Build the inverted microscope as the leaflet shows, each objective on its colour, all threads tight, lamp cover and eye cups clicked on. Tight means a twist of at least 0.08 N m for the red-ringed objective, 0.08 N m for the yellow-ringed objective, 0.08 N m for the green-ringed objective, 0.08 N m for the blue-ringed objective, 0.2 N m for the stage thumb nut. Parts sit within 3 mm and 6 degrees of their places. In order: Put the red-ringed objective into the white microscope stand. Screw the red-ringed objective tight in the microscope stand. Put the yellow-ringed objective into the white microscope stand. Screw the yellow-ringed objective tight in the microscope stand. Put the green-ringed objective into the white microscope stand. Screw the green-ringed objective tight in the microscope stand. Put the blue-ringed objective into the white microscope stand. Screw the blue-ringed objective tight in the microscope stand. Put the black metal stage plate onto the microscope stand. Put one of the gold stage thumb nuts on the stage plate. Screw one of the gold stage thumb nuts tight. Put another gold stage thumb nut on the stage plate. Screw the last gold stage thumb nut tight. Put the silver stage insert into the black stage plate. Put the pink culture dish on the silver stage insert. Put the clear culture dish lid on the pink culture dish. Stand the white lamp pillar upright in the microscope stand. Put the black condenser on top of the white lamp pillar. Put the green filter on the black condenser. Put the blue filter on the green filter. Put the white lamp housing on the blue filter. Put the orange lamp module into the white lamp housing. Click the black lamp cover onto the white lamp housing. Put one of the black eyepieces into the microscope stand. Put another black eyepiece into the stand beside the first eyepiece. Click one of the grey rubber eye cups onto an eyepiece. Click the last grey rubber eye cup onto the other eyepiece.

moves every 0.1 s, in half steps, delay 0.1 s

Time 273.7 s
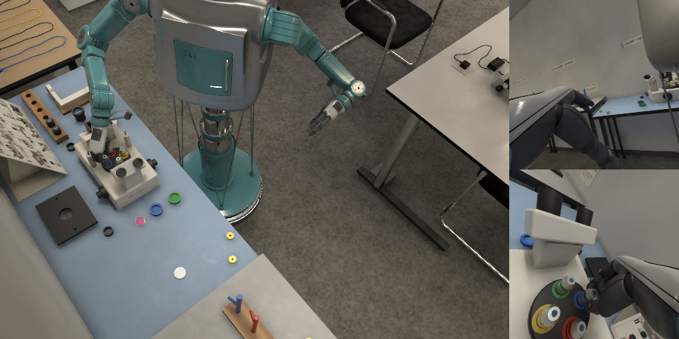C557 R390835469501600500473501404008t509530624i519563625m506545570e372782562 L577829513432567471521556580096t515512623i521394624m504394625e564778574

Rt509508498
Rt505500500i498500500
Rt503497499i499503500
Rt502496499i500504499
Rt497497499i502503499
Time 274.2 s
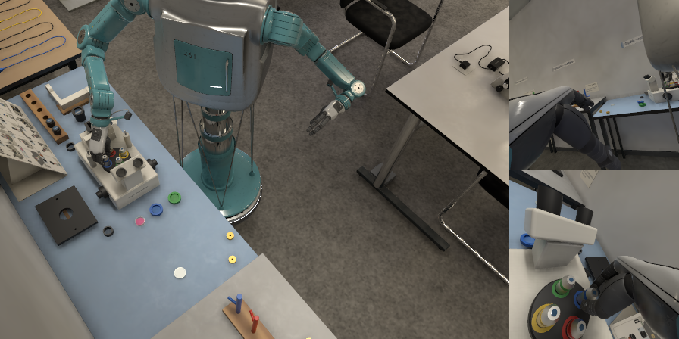C557 R390835469501600500473501404013t516527624i515566625m507545570e372783562 L577829513432567471521556580096t515512623i521394624m504394625e564778574

Rt490500500i508500500
Rt485504500i513496500
Rt486507500i514493500
Rt492508500i508492500
Rt500509500i500492499
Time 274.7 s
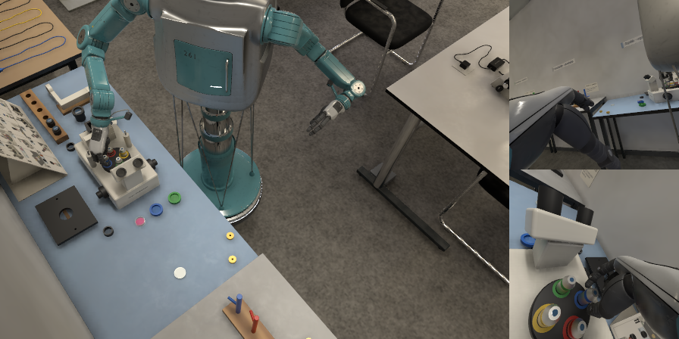C557 R390835469501600500473501404007t500531624i530561625m506545570e372783562 L577829513432567471521556580096t515512623i521394624m504394625e564778575

Rt506509499i495491498
Rt507508499i495492498
Rt507505500i496495499
Rt506503500i496496499
Rt507502499i495496498
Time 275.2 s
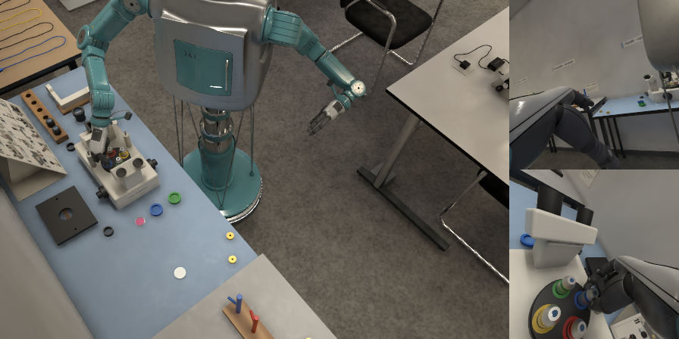C557 R390835469501600500473501404000t504536624i527558625m506545570e372783562 L577829513432567471521556580096t515512623i521394624m504394625e564778574

Rt509503499i495496498
Rt510503498i494496497
Rt510505498i494495497
Rt510506498i494494498
Rt508507498i496493498
